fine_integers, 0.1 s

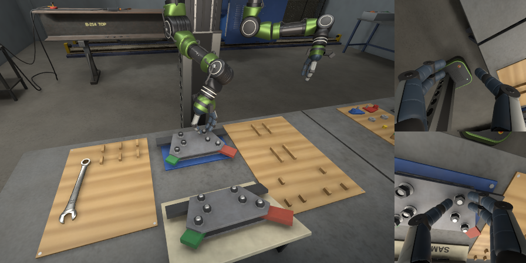R 519 -167 57, 4 5 -100, -30 95 3, 28, tips 0 -23 146, 12 22 147, -12 22 147. L 349 452 164, -1 0 -100, 83 -56 0, 55, tips 0 37 146, 12 -35 146, -12 -36 146. Base. Camera 1085 -387 537, -73 25 -63, 29 96 4
51950,-16721,5725,-4704,30595,605,2765,0,-2289,14567,1152,2213,14654,-1151,2161,14662,34898,45248,16394,-27775,-14646,99,5504,0,3657,14565,1151,-3497,14619,-1152,-3618,14643,0,0,0

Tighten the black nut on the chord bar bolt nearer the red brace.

51964,-16809,5671,-14222,27593,142,2768,0,-2215,14482,1152,2223,14648,-1152,2123,14683,34929,45217,16398,-27778,-14647,80,5548,0,3652,14570,1151,-3527,14623,-1151,-3626,14638,1,-8,-5
